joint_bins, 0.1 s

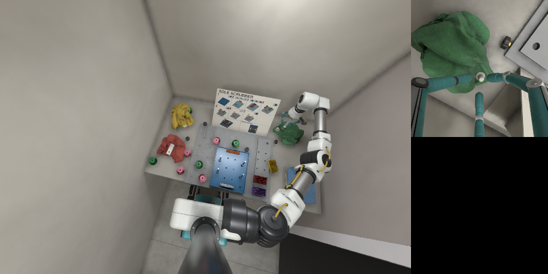R joints 68 42 -56 40 -115 89 83, 668 -456 889, -1 0 -100, 1 100 0, 31, tips 0 -22 199, 19 11 199, -20 11 199. Torso joints 416. Base. Camera 46 -1 1918, 40 7 -92, 16 -99 -1

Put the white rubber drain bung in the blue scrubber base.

127 128 128 127 129 126 116 15 128 128 128 128 128 128 128 128 128 128 128 128 128
